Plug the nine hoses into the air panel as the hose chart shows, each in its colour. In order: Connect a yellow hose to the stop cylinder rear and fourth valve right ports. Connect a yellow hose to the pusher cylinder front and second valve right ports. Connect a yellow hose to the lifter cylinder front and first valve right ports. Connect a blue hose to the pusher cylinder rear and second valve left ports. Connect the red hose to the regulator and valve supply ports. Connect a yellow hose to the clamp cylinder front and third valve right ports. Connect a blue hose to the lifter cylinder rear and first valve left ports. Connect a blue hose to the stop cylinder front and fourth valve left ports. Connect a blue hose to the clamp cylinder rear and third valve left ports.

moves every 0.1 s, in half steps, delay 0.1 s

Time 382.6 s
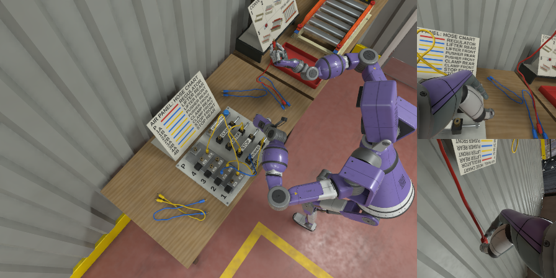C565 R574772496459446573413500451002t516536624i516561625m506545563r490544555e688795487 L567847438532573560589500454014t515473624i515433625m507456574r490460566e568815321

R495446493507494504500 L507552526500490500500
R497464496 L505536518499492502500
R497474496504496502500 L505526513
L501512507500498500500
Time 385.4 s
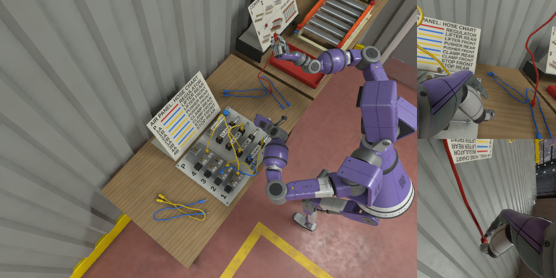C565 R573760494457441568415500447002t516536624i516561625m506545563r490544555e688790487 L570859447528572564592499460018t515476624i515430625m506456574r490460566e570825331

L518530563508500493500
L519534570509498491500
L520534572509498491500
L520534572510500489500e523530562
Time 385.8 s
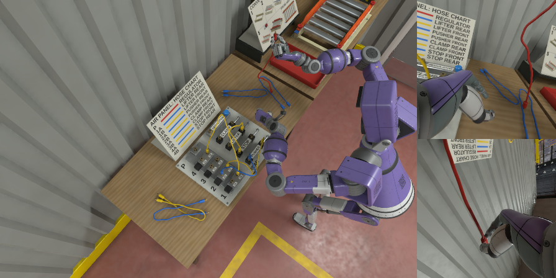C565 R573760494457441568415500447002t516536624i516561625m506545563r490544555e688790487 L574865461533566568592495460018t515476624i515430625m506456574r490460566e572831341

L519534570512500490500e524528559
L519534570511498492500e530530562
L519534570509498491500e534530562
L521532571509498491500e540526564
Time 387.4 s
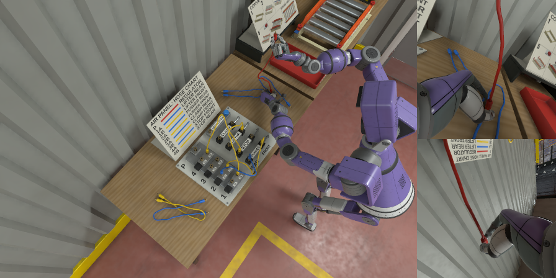C565 R573760494457441568415500447002t516536624i516561625m506545563r490544555e688790487 L588880502541551576590488459018t515476624i515430625m506456574r490460566e595841382

hold
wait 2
Rt504514496i502483494
hold
hold
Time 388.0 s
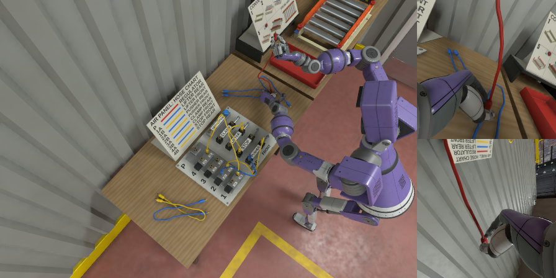C565 R573760494457441568415500447002t517535624i516560625m506545563r490544555e688790487 L588880502541551576591488459018t515476624i515430625m506456574r490460566e595841382

hold
Rt501515495i502484494
hold
hold
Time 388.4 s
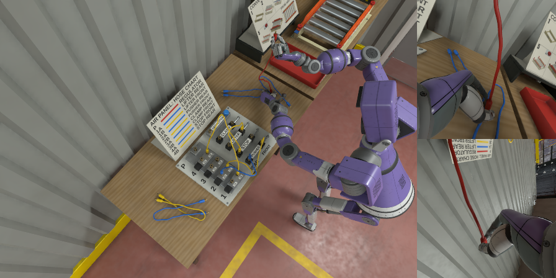C565 R573760494457441568415500447002t518535624i516560625m506545563r490544555e688790487 L588880502541551576591488459018t515476624i515430625m506456574r490460566e595841382

hold
hold
hold
hold
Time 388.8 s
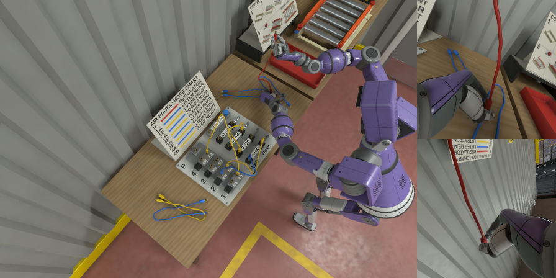C565 R573760494457441568415500447002t518535624i516560625m506545563r490544555e688790487 L588880502541551576591488459018t515476624i515430625m506456574r490460566e595841382

Rt500515495
hold
hold
hold
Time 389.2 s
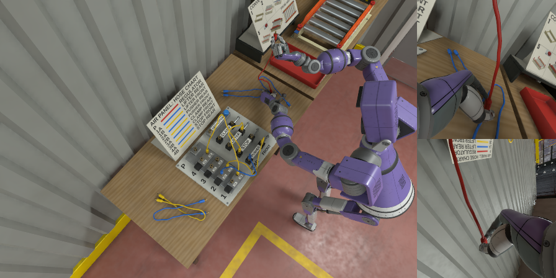C565 R573760494457441568415500447002t517535624i516560625m506545563r490544555e688790487 L588880502541551576591488459018t515476624i515430625m506456574r490460566e595841382

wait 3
L498500499502500496500t500496500i500503500
Lt500495500i500504500
Lt500495500i500504500
Rt500515495 L501500498501500498500t500496500i500504500
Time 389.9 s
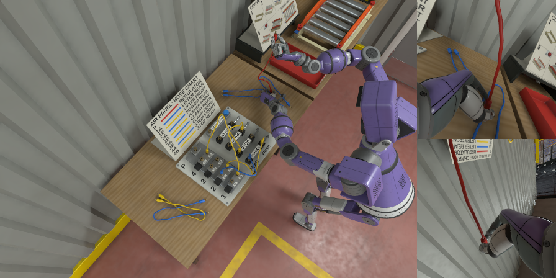C565 R573760494457441568415500447002t517535624i516560625m506545563r490544555e688790487 L587880502542549576590487459015t515474624i515432625m507456574r490460566e595841382

Lt500496500i500504500
Lt500496500i500504500
Lt500496500i500504500
Lt500496500i500505500
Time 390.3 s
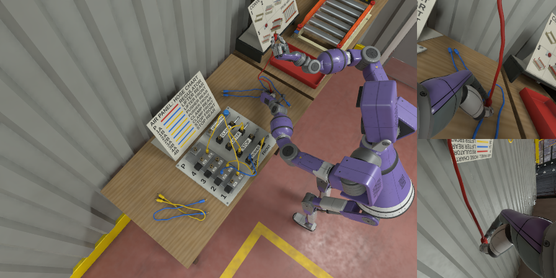C565 R573760494457441568415501447002t516535624i516560625m506545563r490544555e688790487 L587879502542549577590486459007t515469624i515437625m507456574r490460566e595841382

Lt500496500
Lt500497499i500504499
Lt501487495i502513495m500500498r500500498
Lt502477490i504522490m500500497r500500497
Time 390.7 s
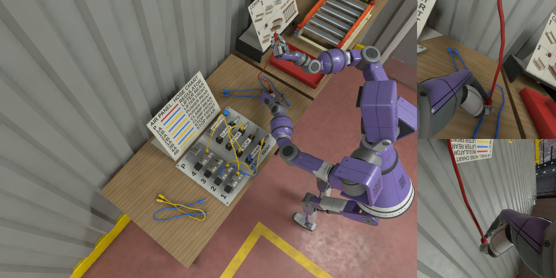C565 R573760494457441568415500447002t516535624i516560625m506545563r490544555e688790487 L587879502542549577590486459004t515467625i515439626m506456574r490460566e595841382

Lt503474489i505524489
Lm500500497r500500497
Lm500500497r500500497
Lm500500497
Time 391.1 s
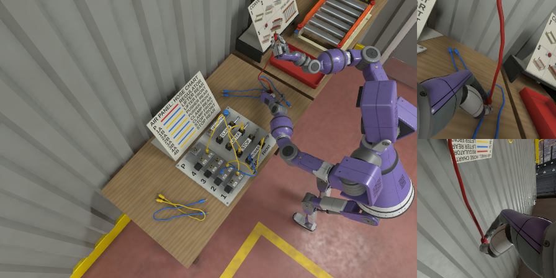C565 R573760494457441568415500447002t516535624i516560625m506545563r490544555e688790487 L587880502542549577590487459001t515465624i516441625m507456571r490460562e595841382

Lm500500497r500500497
hold
Lm500500497r500499497
R500500500498500499500 L500498500501500503500
R500502500496500498500 L500494500504500506500
R501506498493500496500 L500486500505500509500m500500497r500499499
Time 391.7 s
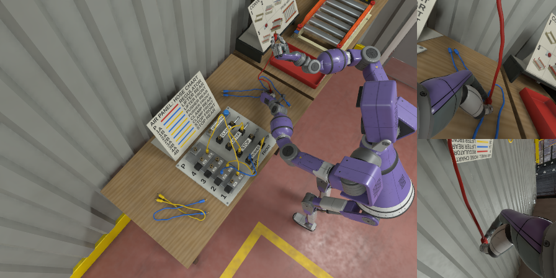C565 R573760494457441569415500447002t516535624i516560625m506545563r490544555e688790487 L587879502542549577590487459001t515465624i516441625m507456566r490459558e595841382

R501508498489500495500 L501478498504500511500
R502510496485500490500 L499466497505500512500
R503514495479500488500 L500458496505502512500m500499499r500499499
R504514493476502486500 L497452492505504509500
